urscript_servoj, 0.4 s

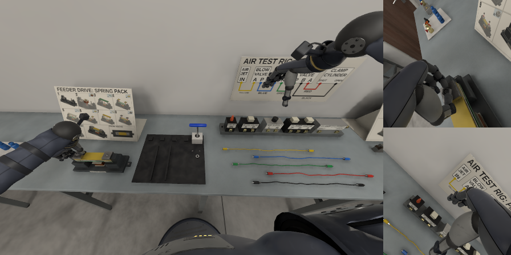R joints 2 111 11 117 95 -60 34, 467 -381 357, 0 0 -100, 100 0 0, 96, tips 15 -12 123, 21 106 124, 4 106 125, -13 107 122, -28 104 102. L joints 50 61 -60 98 36 -99 108, 518 454 89, 0 0 -100, -22 -98 0, 4, tips 18 -32 106, 18 -60 108, 7 -43 68, -10 -40 60, -21 -40 55. Torso joints 767. Base. Camera 127 -15 620, 65 -12 -75, -18 -98 0
servoj([0.0434, 1.9428, 0.1905, 2.0474, 1.6624, -1.0453, 0.5990]) # right
rq_move(0) # right
set_thumb([0.015, -0.012, 0.123]) # right
set_index([0.021, 0.106, 0.124]) # right
set_middle([0.004, 0.106, 0.125]) # right
set_ring([-0.013, 0.107, 0.122]) # right
set_little([-0.028, 0.104, 0.102]) # right
servoj([0.8711, 1.0723, -1.0430, 1.7181, 0.6322, -1.7285, 1.8887]) # left
rq_move(243) # left
set_thumb([0.018, -0.032, 0.106]) # left
set_index([0.018, -0.060, 0.108]) # left
set_middle([0.007, -0.043, 0.068]) # left
set_ring([-0.010, -0.040, 0.060]) # left
set_little([-0.021, -0.040, 0.055]) # left
set_torso([0.767])
set_base([0.000, 0.000, 0.0000])

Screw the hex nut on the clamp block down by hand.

servoj([0.0405, 1.9443, 0.1922, 2.0452, 1.6636, -1.0441, 0.5978]) # right
servoj([0.7820, 1.3402, -1.0616, 1.8375, 0.7344, -1.0342, 1.1734]) # left
rq_move(255) # left
set_thumb([0.018, -0.036, 0.104]) # left
set_index([0.019, -0.053, 0.105]) # left
set_middle([0.007, -0.043, 0.066]) # left
set_ring([-0.010, -0.041, 0.057]) # left
set_little([-0.021, -0.040, 0.052]) # left
set_base([0.000, 0.000, -0.0002])
